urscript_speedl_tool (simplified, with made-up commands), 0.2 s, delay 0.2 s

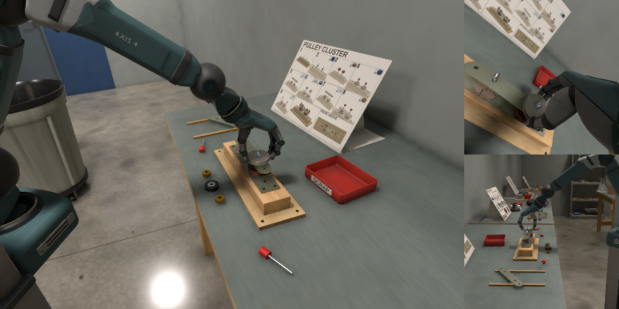R 43 392 650, 0 100 0, 97 0 25, 50, tips 15 11 125, 21 77 126, 4 76 126. Base. Camera 505, -3 51 86, 100 7 0

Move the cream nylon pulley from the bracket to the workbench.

speedl(in_tool([-0.002, -0.002, -0.028, 0.00, 0.00, 0.00]), a=5)
rq_move(162)
set_thumb([0.000, 0.000, 0.000])
set_index([0.000, 0.000, 0.000])
set_middle([0.000, 0.000, 0.000])
set_base([0.000, 0.000, 0.00])
